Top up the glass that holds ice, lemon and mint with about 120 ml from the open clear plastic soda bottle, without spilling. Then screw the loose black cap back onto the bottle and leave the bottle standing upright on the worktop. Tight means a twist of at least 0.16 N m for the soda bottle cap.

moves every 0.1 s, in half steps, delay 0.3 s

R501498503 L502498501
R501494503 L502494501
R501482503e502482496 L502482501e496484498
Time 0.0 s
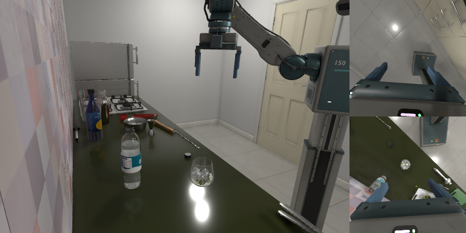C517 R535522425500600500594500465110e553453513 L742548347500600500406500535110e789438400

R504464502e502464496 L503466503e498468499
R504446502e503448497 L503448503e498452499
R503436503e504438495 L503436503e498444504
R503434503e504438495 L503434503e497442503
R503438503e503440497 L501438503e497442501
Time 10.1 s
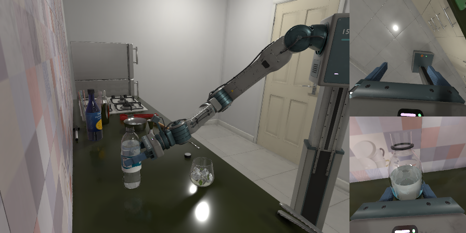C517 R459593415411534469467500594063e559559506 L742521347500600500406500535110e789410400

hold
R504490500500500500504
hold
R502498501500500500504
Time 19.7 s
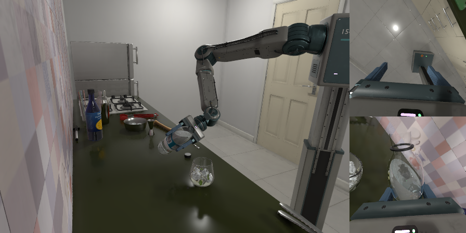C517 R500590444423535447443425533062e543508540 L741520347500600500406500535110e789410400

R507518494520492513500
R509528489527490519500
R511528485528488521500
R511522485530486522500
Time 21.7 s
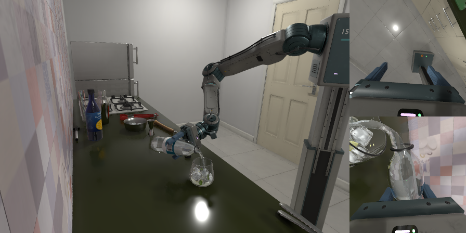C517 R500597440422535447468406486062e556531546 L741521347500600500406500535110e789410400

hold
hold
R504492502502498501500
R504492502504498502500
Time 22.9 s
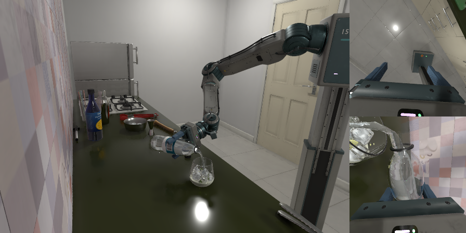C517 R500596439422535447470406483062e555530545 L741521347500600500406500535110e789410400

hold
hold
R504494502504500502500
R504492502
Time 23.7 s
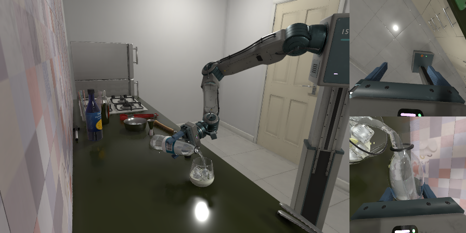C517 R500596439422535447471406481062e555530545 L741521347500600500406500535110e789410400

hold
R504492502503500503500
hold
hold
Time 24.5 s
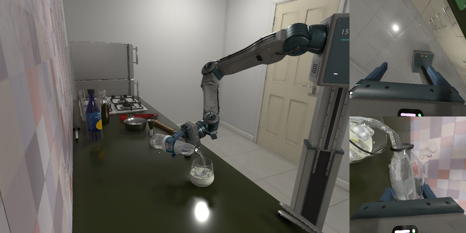C517 R499595439422534447472406479062e554529545 L741521347500600500406500535110e789410400

hold
R505500504496502498500
R506504505490506493500
R512510508478510486500
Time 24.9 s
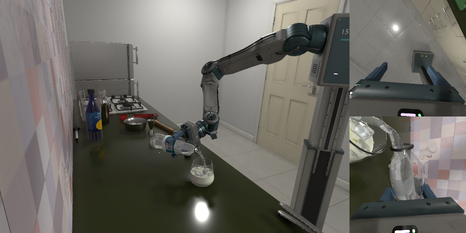C517 R499595439423535447473406479062e554528545 L741521347500600500406500535110e789410400

R514510508471514482500
R514504513466516478500
R511494514464516477500
R509482515462516476500
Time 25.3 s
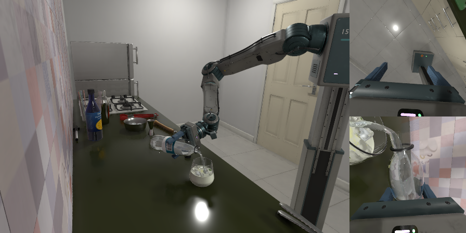C517 R500596439423535447469406484062e555530545 L741521347500600500406500535110e789410400

R506474516464516477500
R503466519464516477500
R500464520468514479500
R500472515478510486500
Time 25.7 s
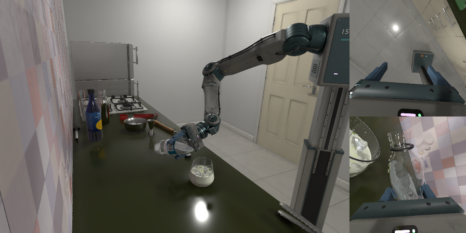C517 R501597441423535447456411506062e555529546 L741520347500600500406500535110e789410400

hold
R503490503
hold
hold
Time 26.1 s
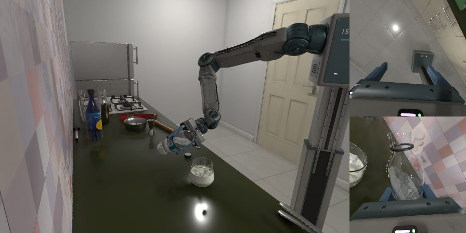C517 R501592444423535447446420527062e548516544 L741521347500600500406500535110e789410400

hold
hold
hold
hold
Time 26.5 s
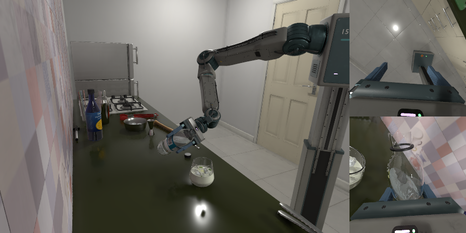C517 R501592444423535447445421528062e547515543 L741521347500600500406500535110e789410400

R497492503496504498500
R488490503489508495500
R472486503479516493500
R460484502472522490500
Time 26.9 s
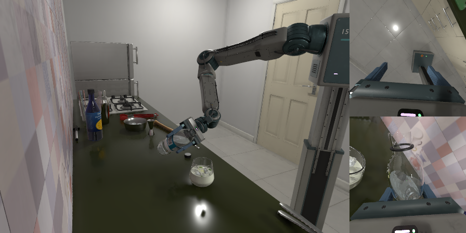C517 R501592444423535447445421528062e547515543 L741521347500600500406500535110e789410400

R453482501466526487500
R451482502465528484500
R448482503464528484500
R448482503464528484500
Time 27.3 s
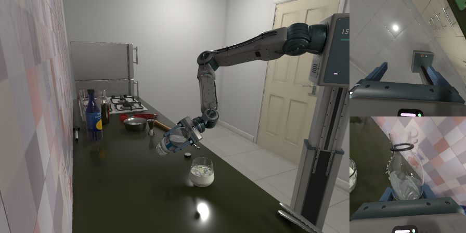C517 R497591444420533450445427540062e547516543 L741521347500600500406500535110e789410400

R447480500463528485500
R449482501465528486500
R447486500463530485500
R444490503464530484500
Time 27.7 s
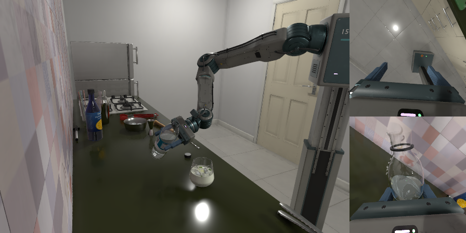C517 R488589444416531456446443562062e548519541 L741521347500600500406500535110e789410400

R440496502464530484500
R438496501464528484500
R438500501464528484500
R438498501465528486500
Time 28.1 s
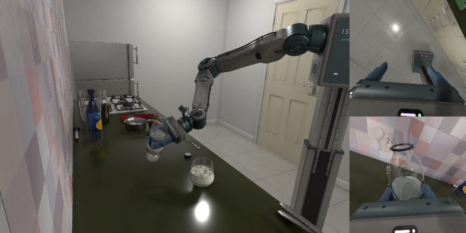C517 R478587444412531464454463581062e549525539 L741521347500600500406500535110e789410400

R446502502469526486500
R456504500473522488500
R473512501482514492500
R488516503
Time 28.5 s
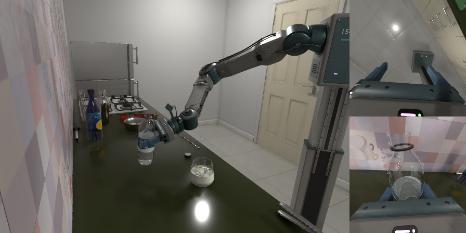C517 R467588444410532472466485593062e550533535 L741520347500600500406500535110e789410400

R498518504
R502512501497500501500
R504506502
hold
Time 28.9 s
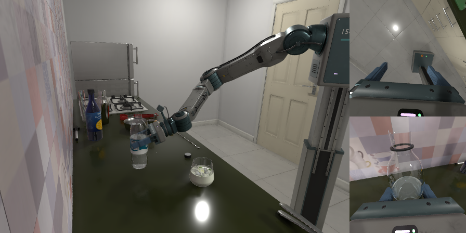C517 R460591444409534477475499597062e552539531 L741521347500600500406500535110e789410400

R504496502500500500500
hold
R504496502
hold
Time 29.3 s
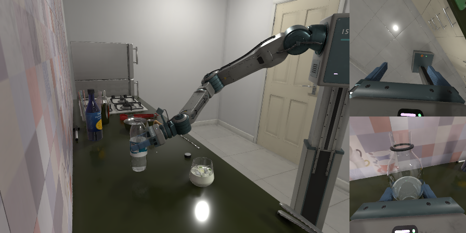C517 R460593444409534476475500597062e553542530 L741520347500600500406500535110e789410400

R504494502
hold
hold
hold
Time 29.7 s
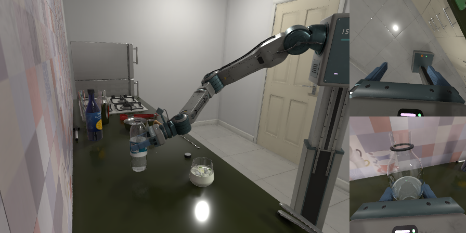C517 R460593444409534476475500597062e553542530 L741521347500600500406500535110e789410400

hold
hold
hold
hold
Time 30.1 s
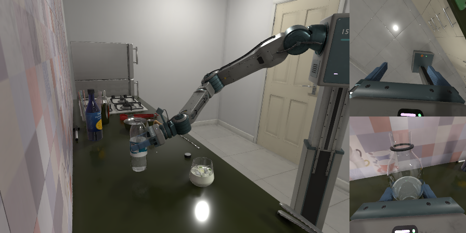C517 R460593444409534476475500597062e553542530 L741521347500600500406500535110e789410400

R504496502500500500537
hold
hold
hold
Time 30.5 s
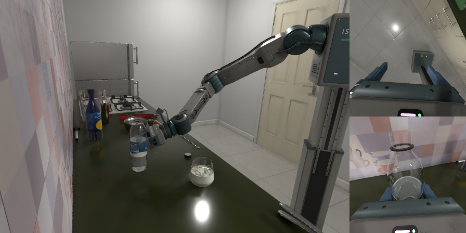C517 R460593444409534476475500597062e553542530 L741521347500600500406500535110e789410400

hold
hold
hold
hold
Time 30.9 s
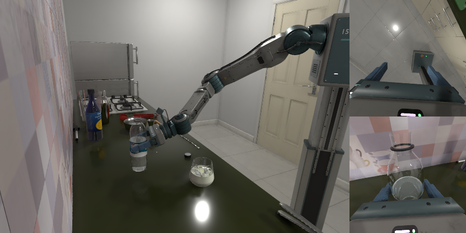C517 R460593444409534476475500597094e553542530 L741521347500600500406500535110e789410400

hold
hold
R505494502
R514490504
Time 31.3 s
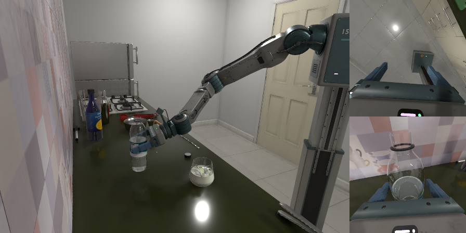C517 R460593444409534476475500597099e553542530 L741521347500600500406500535110e789410400

R527486508
R551478514
R568474520499502497500
R577480524496506489500
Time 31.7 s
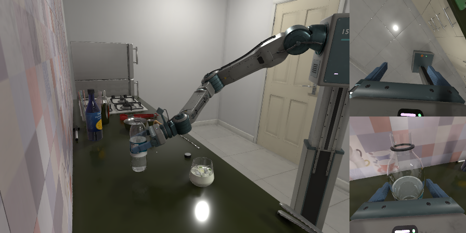C517 R461593444409534476475500597099e553541530 L741521347500600500406500535110e789410400

R575494523495510478500
R566522523492520459500
R557546524491528441500
R556564527492536426500
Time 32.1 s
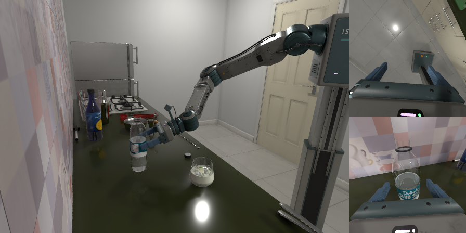C517 R470590446409535477476501597099e551533536 L741521347500600500406500535110e789410400

R560568532495542419500
R575564538498544416500
R591554545505544415500
R608542553513542414500
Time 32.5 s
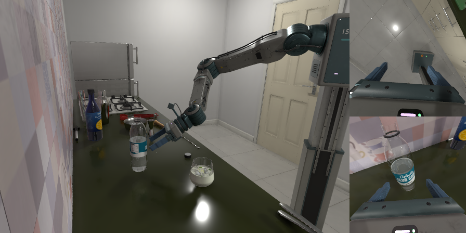C517 R480596450420558486490510599099e546524536 L742521347500600500406500535110e789410400

R621528557519540414500
R626514557522534418500
R621502552521528424500
R599494542517520438500
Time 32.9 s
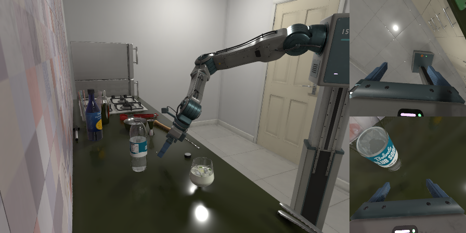C517 R493606457454589504519506598099e543519533 L741521347500600500406500535110e789410400

R573492533513514456500
R542492519508506473500
hold
hold
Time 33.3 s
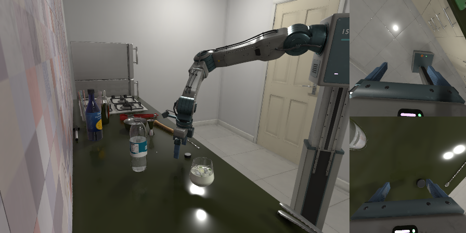C517 R512608465497598519534483593099e541515532 L742521347500600500406500535110e789410400

hold
hold
hold
hold
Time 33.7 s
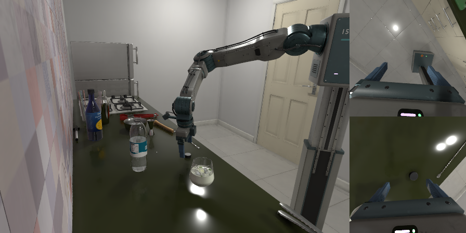C517 R517608468509597522534476591099e541515532 L741521347500600500406500535110e789410400

R501498503
hold
hold
hold
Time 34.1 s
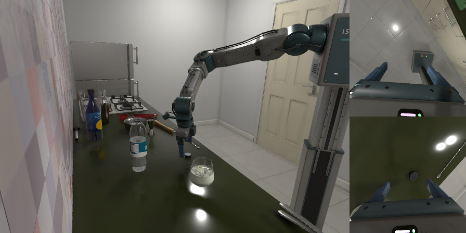C517 R517608467509597522534476591099e541515532 L741521347500600500406500535110e789410400

R505512504492500503500
R505530509484502506500
R507552514473502512500
R507562519467500514500
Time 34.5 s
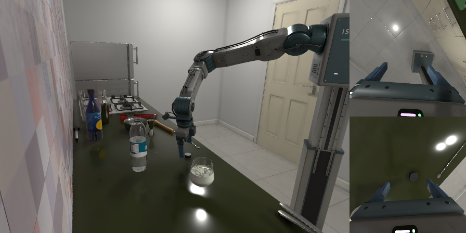C517 R516608468509597522534476591099e541516532 L741521347500600500406500535110e789410400

R508554517468500512500
R506538511476500509500
hold
R504506502
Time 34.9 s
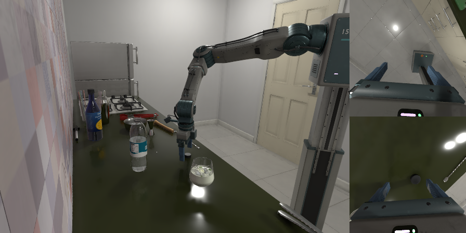C517 R517615469504599511535489593099e540508533 L741521347500600500406500535110e789410400

R504500502497500501500
hold
R502496501
hold
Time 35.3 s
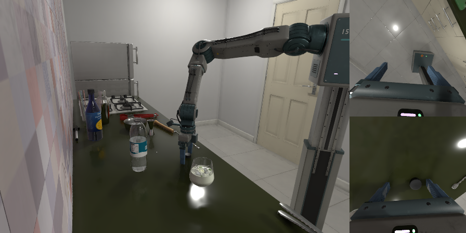C517 R517621470500600500535500593099e539503533 L742521347500600500406500535110e789410400

hold
R501496503500500500460
R501496503500500500460
R503496503500500500460
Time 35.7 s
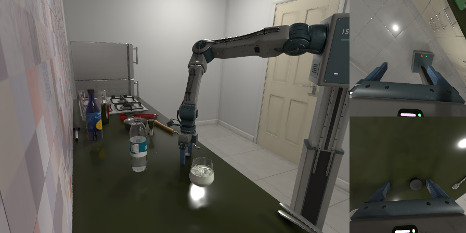C517 R518621470500600500535500594099e539503532 L741521347500600500406500535110e789410400

R504496502
R504496502500500500460
R502496501500500500460
R502496501500500500460
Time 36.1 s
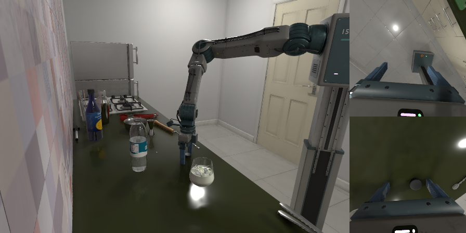C517 R517621470500600500535500593091e539503532 L741521347500600500406500535110e789410400

R502496501500500500460
R504496502500500500460
R503496503500500500470
hold
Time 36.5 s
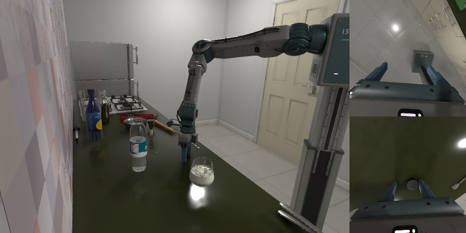C517 R517621470500600500535500594049e539503532 L741521347500600500406500535110e789410400

hold
R502496501
hold
hold
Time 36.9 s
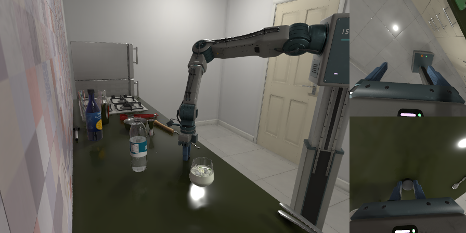C517 R518621470500600500535500594030e539503532 L741521347500600500406500535110e789410400

hold
R495490496499496502500
R489482486499492502500
R473464472500486500500
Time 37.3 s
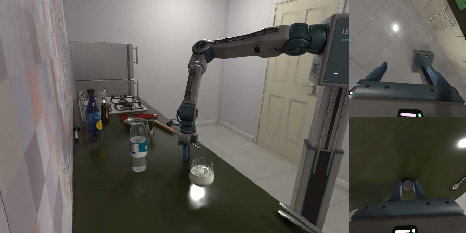C517 R518621470500600500535500594030e539503532 L741521347500600500406500535110e789410400

R462446459500480500500
R447426448500470500500
R439412440500464500500
R436398438500460500500
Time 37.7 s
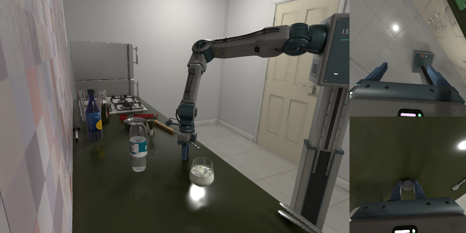C517 R516619468500600500532500595030e538503532 L741521347500600500406500535110e789410400

R436390443500458500500
R435384449499456502500
R435380453499456502500
R438376461499454502500
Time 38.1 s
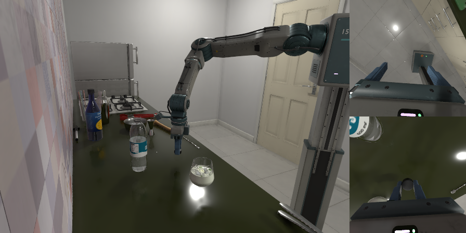C517 R506606459501600500514500599030e536501528 L741521347500600500406500535110e789410400

R441372469500454500500
R440372477500456500500
R436376482500460500500
R428390490500468500500
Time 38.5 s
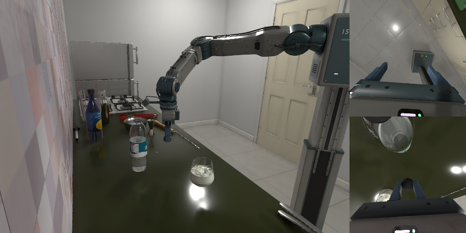C517 R495587450500600500489500599030e535499525 L741521347500600500406500535110e789410400

R423410496500478500500
R421442500500492500500
R426470499502504501500
R440494497502510501500
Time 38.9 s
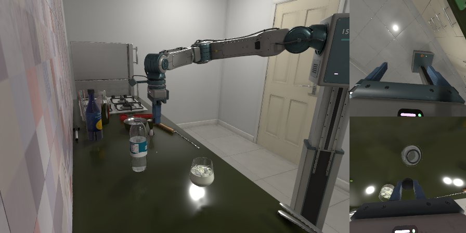C517 R484567446500600500466500594030e535506522 L742521347500600500406500535110e789410400

R458508496501512503500
R477512496
R491510500
hold
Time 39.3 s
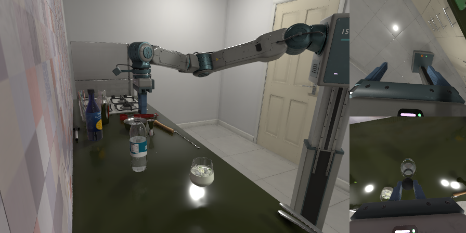C517 R472560446501600499463501593030e535519509 L741520347500600500406500535110e789410400

hold
hold
hold
hold
